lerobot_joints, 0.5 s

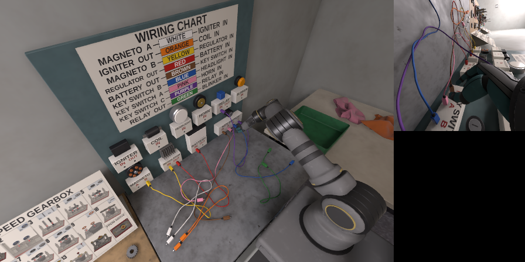R joints 6 67 -47 74 -82 -87 1, 575 -175 114, 63 1 -77, -2 100 0, 12, tips 13 22 105, 13 57 105, 5 37 62. Torso joints 596. Base. Camera 125 401 800, 60 -40 -69, -62 -78 -8
{"j1.pos": 6.3, "j2.pos": 66.7, "j3.pos": -47.3, "j4.pos": 73.6, "j5.pos": -82.1, "j6.pos": -87.0, "j7.pos": 1.2, "grip.pos": 15, "thumb_x.pos": 12.9, "thumb_y.pos": 21.9, "thumb_z.pos": 104.5, "index_x.pos": 13.2, "index_y.pos": 56.6, "index_z.pos": 105.1, "middle_x.pos": 5.3, "middle_y.pos": 37.1, "middle_z.pos": 62.2, "t1.pos": 596.1, "forward.pos": 0.0, "left.pos": 0.0, "turn_left.pos": 0.0}

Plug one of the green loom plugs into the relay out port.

{"j1.pos": 7.5, "j2.pos": 69.2, "j3.pos": -46.0, "j4.pos": 69.6, "j5.pos": -80.5, "j6.pos": -85.1, "j7.pos": 2.4, "grip.pos": 16, "thumb_x.pos": 13.0, "thumb_y.pos": 21.4, "thumb_z.pos": 105.0, "index_x.pos": 13.1, "index_y.pos": 56.9, "index_z.pos": 105.1, "middle_x.pos": 5.3, "middle_y.pos": 37.1, "middle_z.pos": 61.5, "t1.pos": 596.1, "forward.pos": 0.0, "left.pos": 0.0, "turn_left.pos": 0.0}
